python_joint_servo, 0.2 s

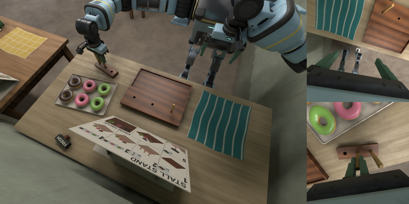R joints 143 78 -105 78 93 -95 10, 483 -601 886, 0 0 -100, -17 -98 0, 11. L joints 140 4 -66 86 -74 115 -91, 431 -27 1074, 0 0 -100, 0 -100 0, 110. Torso joints 304. Base. Camera 910 -138 1509, -40 -14 -91, -34 94 0
right.servo_j([2.501, 1.355, -1.826, 1.363, 1.625, -1.662, 0.175])
right.gripper.move(0.011)
left.servo_j([2.442, 0.066, -1.150, 1.496, -1.292, 2.014, -1.587])
left.gripper.move(0.110)
torso.move(0.304)
base.move(0.000, 0.000, 0.000)

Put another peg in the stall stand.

right.servo_j([2.521, 1.348, -1.807, 1.353, 1.622, -1.701, 0.173])
right.gripper.move(0.000)
